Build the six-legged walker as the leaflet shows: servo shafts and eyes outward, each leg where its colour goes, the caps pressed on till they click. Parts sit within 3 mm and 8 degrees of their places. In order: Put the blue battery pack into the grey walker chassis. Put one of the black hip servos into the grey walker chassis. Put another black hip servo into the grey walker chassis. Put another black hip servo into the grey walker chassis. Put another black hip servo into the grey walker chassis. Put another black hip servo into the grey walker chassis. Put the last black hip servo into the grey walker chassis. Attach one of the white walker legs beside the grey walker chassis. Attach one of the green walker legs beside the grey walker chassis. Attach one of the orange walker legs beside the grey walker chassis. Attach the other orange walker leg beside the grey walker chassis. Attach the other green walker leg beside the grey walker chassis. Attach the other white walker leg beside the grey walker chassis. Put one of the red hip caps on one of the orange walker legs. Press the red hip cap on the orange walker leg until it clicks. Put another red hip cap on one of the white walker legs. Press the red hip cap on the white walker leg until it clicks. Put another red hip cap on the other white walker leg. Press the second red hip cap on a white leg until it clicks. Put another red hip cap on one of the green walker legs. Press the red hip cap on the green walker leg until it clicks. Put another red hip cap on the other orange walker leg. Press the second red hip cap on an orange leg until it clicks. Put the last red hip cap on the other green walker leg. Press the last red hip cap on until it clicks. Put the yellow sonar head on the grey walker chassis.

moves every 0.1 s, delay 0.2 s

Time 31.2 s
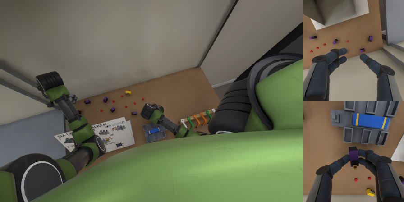C568 R511724312495600498411495455015t500485645i512517646m488517646e568652257 L376671324505600500400505507031t500525646i512476647m488476647e432651256

R509515489499509500500
R504516495
R501513498
R500509499
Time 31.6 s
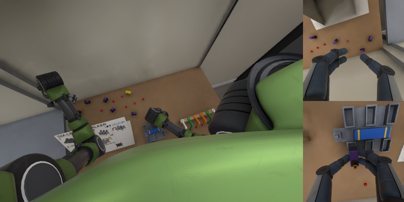C568 R516729307495600498406494466015t500485645i512517646m488517646e572651255 L376671324505600500400505507031t500525646i512476647m488476647e432651256

R500505499
R500503499
hold
hold
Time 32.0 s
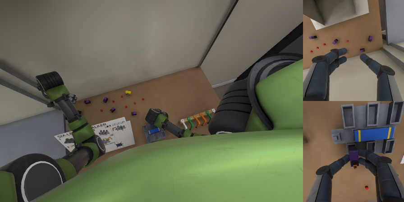C568 R516731307495600498406494466015t500485645i512517646m488517646e571651256 L376671324505600500400505507031t500525646i512476647m488476647e432651256

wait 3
R503503499500500501500
R504506499499500502500
R505509499499500502500
R503509499
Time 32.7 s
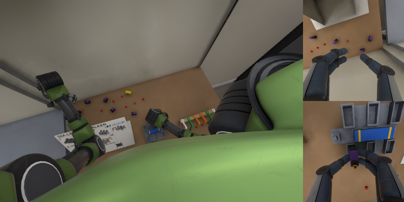C568 R516732307494600498406493466015t500485645i512517646m488517646e571651255 L376671324505600500400505507031t500525646i512476647m488476647e432651256

R501510499
R500510499
R500509499
R501506499
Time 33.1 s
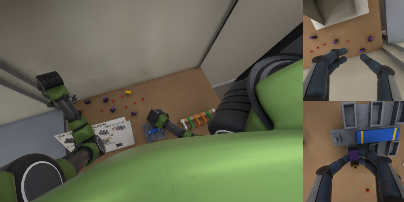C568 R517736307493600497406492466015t500485645i512517646m488517646e571651255 L376671324505600500400505507031t500525646i512476647m488476647e432651256

hold
R501501499
hold
hold
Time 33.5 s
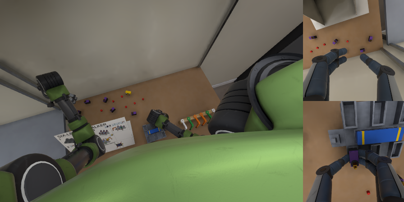C568 R517737307493600497406492466015t500485645i512517646m488517646e570651255 L376671324505600500400505507031t500525646i512476647m488476647e432651256

hold
Rt500504499i500496499m500496499
Rt500499500i500499500m500499500
Rt500499500i500502500m500502500
Rt500497500i500503500m500503500
Rt500497500i500504500m500504500
Rt500496500i500504500m500504500
Rt500496500i500502500m500502500
Rt500496500i500501500m500501500
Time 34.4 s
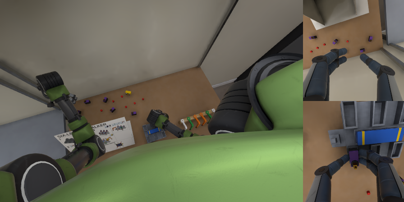C568 R517737307493600497406492466024t500480645i512521646m488521646e570651255 L376671324505600500400505507031t500525646i512476647m488476647e432651256

Rm500501500
Ri500501500
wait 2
R500496500
R500492500t500499500m500501500
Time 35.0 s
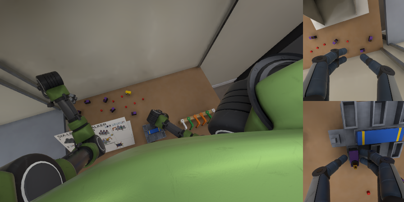C568 R517737307493600497406492466029t500476645i512523646m488523646e570651255 L376671324505600500400505507031t500525646i512476647m488476647e432651256

R500483499
R501475499500501501500
R499469501501507502500
R496468505502516504500
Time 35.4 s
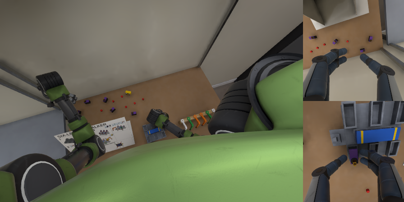C568 R517731307492600497406492467031t500476645i512523646m488524646e572650254 L376671324505600500400505507031t500525646i512476647m488476647e432651256

R487469512502525507500
R476473518502533510500
R464484524501538514500
R455496526499542516500
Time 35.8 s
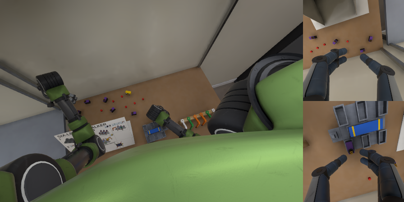C568 R511721312483598503402483497031t500475645i512523646m488524646e569651254 L376671324505600500400505507031t500525646i512476647m488476647e431651256

R450505526496544515500
R447510525493546513500
R446511524490546509500
R445511523488546506500
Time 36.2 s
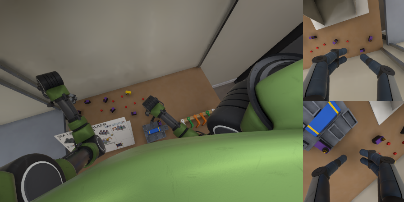C568 R493723320471595512418469547031t500475645i512523646m488524646e558654261 L376671324505600500400505507031t500525646i512476647m488476647e432651256

R444509521485545501500
R444507517484543496500
R448507510486538489500
R455508503490531485500
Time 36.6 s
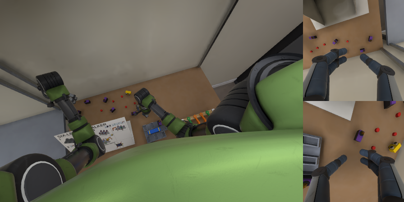C568 R473726327477597510455480587031t500475645i512523646m488524646e543654276 L376671324505600500400505507031t500525646i512476647m488476647e432651256

R469510498493523485500
R482511497496516488500
R493514498498509492500
R499515499499504497500
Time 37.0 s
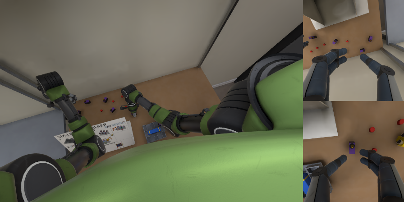C568 R464730327497600506478494597031t500475645i512523646m488524646e528650288 L377671324505600500400505507031t500525646i512476647m488476647e433651255

R501513499
R502509499
R501505499
R501503499500500500500
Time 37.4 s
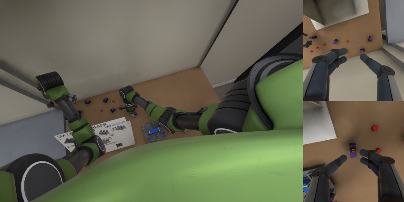C568 R463734327498600505480494598031t500475645i512523646m488524646e524649290 L377671324505600500400505507031t500525646i512476647m488476647e432651255

hold
hold
hold
hold
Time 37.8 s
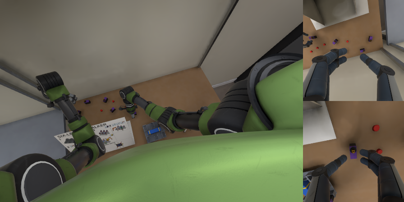C568 R463735327499600505480495598031t500475645i512523646m488524646e524649290 L377671324505600500400505507031t500525646i512476647m488476647e432651255

hold
R502499500
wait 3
R501504500500502500500
R501509500500503500500
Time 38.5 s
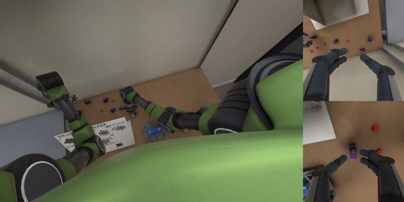C568 R463735327499600505480495598031t500475645i512523646m488524646e524649290 L377671324505600500400505507031t500525646i512476647m488476647e432651255

R501514500
R501516500
R501515500
R501513500t500503500i500496500m500496500
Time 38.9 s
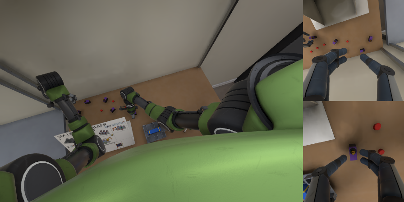C568 R463739327499600505482495598031t500475645i512523646m488524646e523648292 L377671324505600500400505507031t500525646i512476647m488476647e432651255

R501510499t500504500
R501507499i500496500m500496500
Rt500504500i500496500m500496500
Rt500504500i500496500m500496500
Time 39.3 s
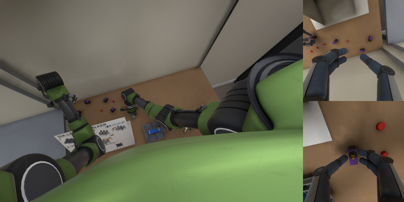C568 R464743327499600505483495598024t500479645i512520646m488520646e521647293 L377671324505600500400505507031t500525646i512476647m488476647e432651255

Rt500504500i500496500m500496500
Rt500504500i500495500m500496500
Rt500499500i500501500m500495500
Rt500502499i500498499m500498499
R501497499t500507497i500495498m500496498
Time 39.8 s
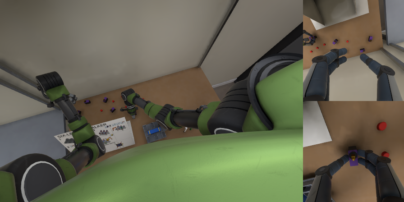C568 R463744327499600505482495598017t500482646i512516647m488516647e521647293 L377671324505600500400505507031t500525646i512476647m488476647e432651255

R501493499t500512496i500492497m500494497
R501485499
R501479499500501500500m500493498
R506476497500508501500t500509497i500492497
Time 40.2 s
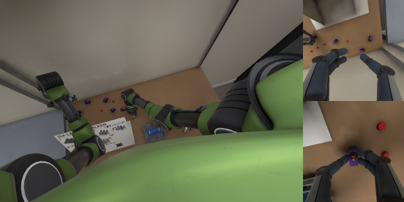C568 R463742327499600505482495598015t500484645i512516646m488516646e522648292 L377671324505600500400505507031t500525646i512476647m488476647e432651255

R512476494499516503500
R521477485499527503500m500492497
R528477474499536502500
R533477462499544500500
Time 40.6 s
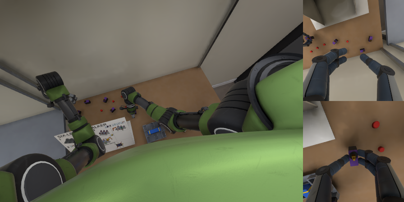C568 R466735326498600505494495600015t500484645i512516646m488516646e531651286 L377671324505600500400505507031t500525646i512476647m488476647e432651255

R535478455500550499500
R535482450500553499500
R534486449500554499500
R530491454499549499500
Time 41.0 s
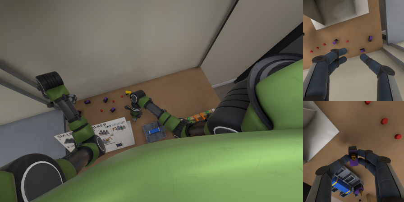C568 R478726312501600506552495585015t500483645i512516646m488516646e551655269 L377671324505600500400505507031t500525646i512476647m488476647e432651255

R526496463499544500500
R518503474499535500500
R511509484499527500500
R505513492500516500500
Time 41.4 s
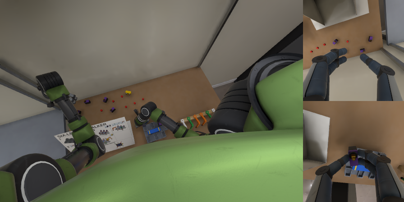C568 R486724300504600503586494550015t500483645i512516646m488516646e569651256 L376671324505600500400505507031t500525646i512476647m488476647e432651256

R502515496
R501513498
R501510499
R500506499
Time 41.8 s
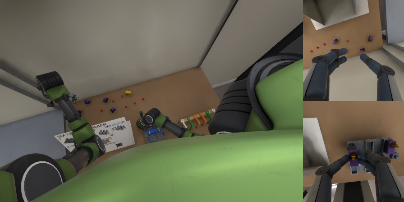C568 R488729297505600502594494533015t500483645i512516646m488516646e572651255 L376671324505600500400505507031t500525646i512476647m488476647e432651256

hold
hold
R501500500
hold
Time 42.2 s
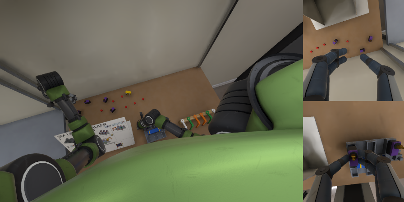C568 R488731297505600502594494533015t500483645i512516646m488516646e571651256 L376671324505600500400505507031t500525646i512476647m488476647e432651256

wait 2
R499502499
R499505499500499500500
R499508499
R500509499
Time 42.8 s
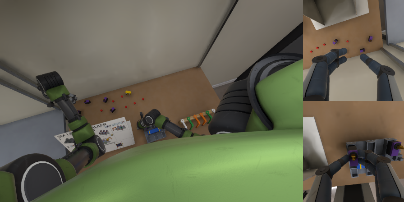C568 R488732297505600502594494533015t500483645i512516646m488516646e571651256 L376671324505600500400505507031t500525646i512476647m488476647e432651256

R500510499
R500510499
R501509499
R501506500
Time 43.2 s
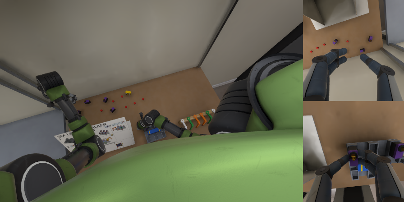C568 R488735297505600502594494534015t500483645i512516646m488516646e570651257 L376671324505600500400505507031t500525646i512476647m488476647e432651256

hold
hold
hold
Rt500507498i500494498m500494498
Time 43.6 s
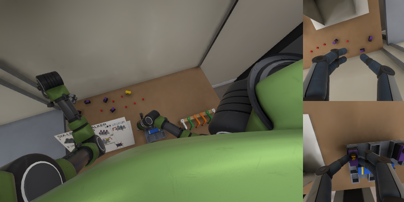C568 R488737297505600502594494534015t500483645i512516646m488516646e570651257 L376671324505600500400505507031t500525646i512476647m488476647e432651256

Rt500502499i500498499m500498499
Rt500499500i500501500m500501500
R500500499t500498500i500502500m500502500
Rt500497500i500503500m500503500
Rt500496500i500504500m500504500
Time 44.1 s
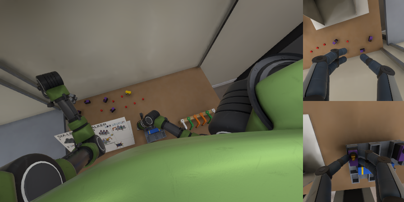C568 R488737297505600502594494534019t500481645i512517646m488517646e570651257 L376671324505600500400505507031t500525646i512476647m488476647e432651256

Ri500504500m500504500
Rt500497500
Ri500502500m500502500
Ri500502500m500502500
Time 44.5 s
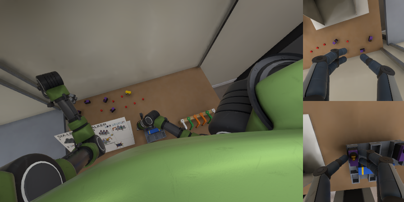C568 R488737297505600502594494534029t500477645i512522646m488522646e570651257 L376671324505600500400505507031t500525646i512476647m488476647e432651256

Rt500499500
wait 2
R501496499 L505510505500501500500
R501491499t500502500i500497500m500498500 L510521513500503500500
R501482499i500498500 L516535522499505500500
R501475499501498500500i500498500 L520544528499506500500
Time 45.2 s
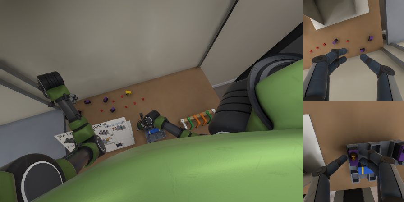C568 R488735297505600502594494534028t500477645i512522646m488522646e570651257 L378675327505600500401505509031t500525646i512476647m488476647e432651256

R502471500503491501500t500503500i500498500m500498500 L524553533499507500500
R503471500504481501500t500499500i500501500m500501500 L526557536500508500500
R506472503507469500500t500503499i500497499m500497499 L527560538501508500500
R510474506509460499500t500499500i500500501m500500501 L527561538501508500500
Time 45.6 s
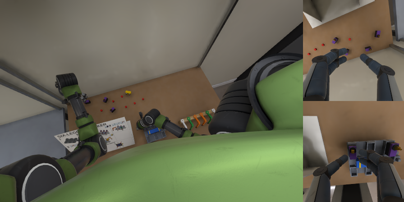C568 R488727297504600505590494542025t500479645i512520646m488521646e572650255 L385691337505600497401505516031t500525646i512476647m488476647e434651258

R516478511511453499500 L527562537501508500500
R520482516512449498500t500499501i500501501m500501501 L526560536501509500500
R524487519513447498500 L524556531502508500500
R526491521513446497500 L519551524502507500500
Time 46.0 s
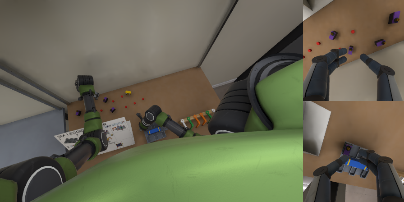C568 R493719301498598519557486581025t500478645i512521647m488521647e572650253 L394713350505600497404505526031t500525646i512476647m488476647e435648266

R528494522512446496500 L513542515502506499500
R528495523511446496500 L508533508
R528496524510447495500 L503525503
R528497524510447495500 L501520501501501500500
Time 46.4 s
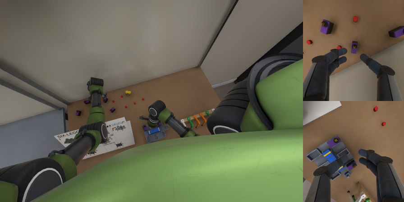C568 R501716309485595528497471596025t500478646i512521647m488521647e570650249 L399729357505600497406506533031t500525646i512476647m488476647e434645273

R528497525510448494500 L500514500
R528497525509448494500 L500509499
R528496526509448493500 L500505499
R528496527508447493500
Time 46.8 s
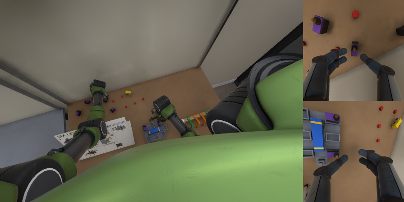C568 R511715319471593523435463566025t500478646i512521647m488521647e566650247 L399735358505600498406506534031t500525646i512476647m488476647e433644276

R528495528508446492500 L500500499
R528495528507446491500
R528495528507446491500
R528495528506446490500
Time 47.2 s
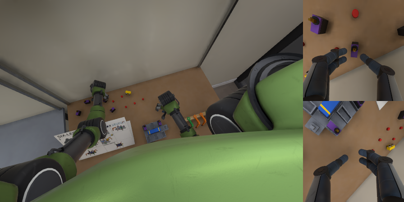C568 R521713328467594510407466510025t500478646i512521647m488521647e561651246 L399735358505600498406506534031t500525646i512476647m488476647e433644276

R528494528506446489500
R528494528506445489500
R527494528507445488500
R526494528507446488500
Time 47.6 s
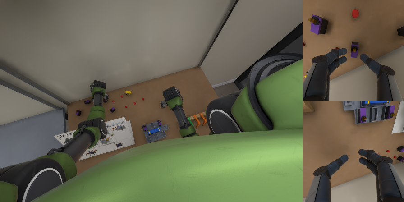C568 R530711337475597496417477449025t500478646i512521647m488521647e557652248 L399735357505600498406506534031t500525646i512476647m488476647e433644276

R524494525507451488500
R521495522506457489500
R516496517506466491500
R512497513505475493500
